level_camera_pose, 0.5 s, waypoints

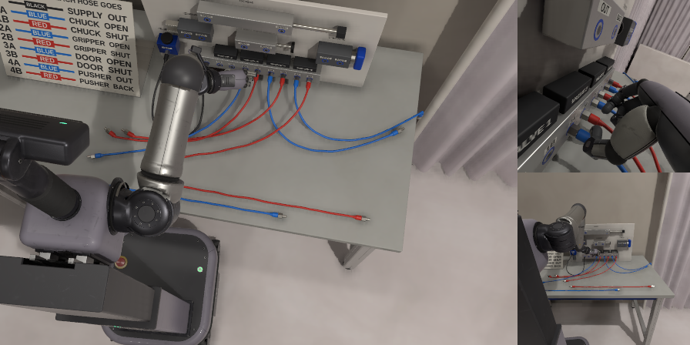R -66 1401 736, 30 81 51, 96 -24 -17, 11, tips 14 23 91, 14 57 92, 5 36 62, -8 34 56. Base. Camera 2281, -2 95 30, 100 2 0
R484850434530581551596476483011t500500500i500500500m500500500r500500500 B500500500

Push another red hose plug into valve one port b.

R484841434530581551596476483011r500500499
